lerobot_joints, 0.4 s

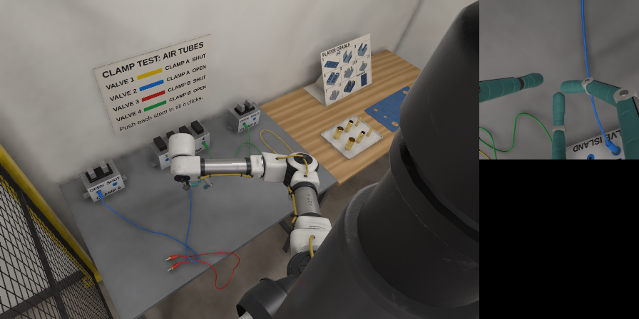R joints 67 45 -76 109 61 -102 39, 583 -261 950, 10 -24 -96, 93 36 1, 17, tips 0 -29 199, 7 5 200, -7 4 199. Torso joints 430. Base. Camera -12 76 1955, 47 -42 -78, -59 -81 8
{"j1.pos": 67.1, "j2.pos": 44.9, "j3.pos": -75.5, "j4.pos": 108.6, "j5.pos": 61.5, "j6.pos": -102.5, "j7.pos": 38.6, "grip.pos": 10, "thumb_x.pos": 0.0, "thumb_y.pos": -28.6, "thumb_z.pos": 199.4, "index_x.pos": 7.2, "index_y.pos": 4.5, "index_z.pos": 199.6, "middle_x.pos": -7.4, "middle_y.pos": 3.9, "middle_z.pos": 199.3, "t1.pos": 430.5, "forward.pos": 0.0, "left.pos": 0.0, "turn_left.pos": 0.0}

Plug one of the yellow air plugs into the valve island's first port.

{"j1.pos": 64.3, "j2.pos": 54.8, "j3.pos": -71.3, "j4.pos": 108.1, "j5.pos": 66.5, "j6.pos": -105.3, "j7.pos": 57.3, "grip.pos": 10, "thumb_x.pos": 0.0, "thumb_y.pos": -28.8, "thumb_z.pos": 199.5, "index_x.pos": 7.2, "index_y.pos": 4.6, "index_z.pos": 199.6, "middle_x.pos": -7.4, "middle_y.pos": 4.0, "middle_z.pos": 199.2, "t1.pos": 430.4, "forward.pos": 0.3, "left.pos": 0.1, "turn_left.pos": 0.0}
